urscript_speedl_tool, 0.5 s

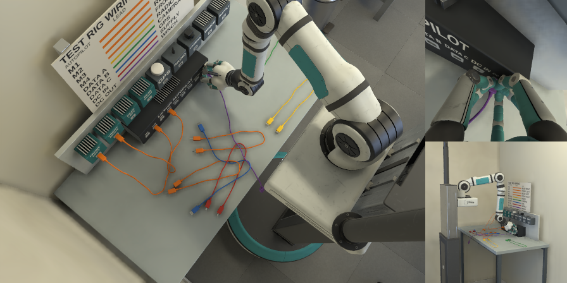R -2 1222 648, -59 64 49, 76 24 61, 8, tips 0 -10 140, 4 -1 138, 6 8 140, -3 14 142, -12 -11 142. Base. Camera 2126, 2 96 29, 100 -2 0

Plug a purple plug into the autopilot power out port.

speedl(in_tool([-0.016, 0.006, -0.017, 0.00, 0.00, 0.00]), a=5)
rq_move(228)
set_thumb([0.000, -0.053, 0.026])
set_index([0.066, -0.022, 0.038])
set_middle([0.041, 0.056, 0.040])
set_ring([-0.037, 0.058, 0.042])
set_little([-0.062, -0.032, 0.042])
set_base([0.001, 0.000, 0.001])
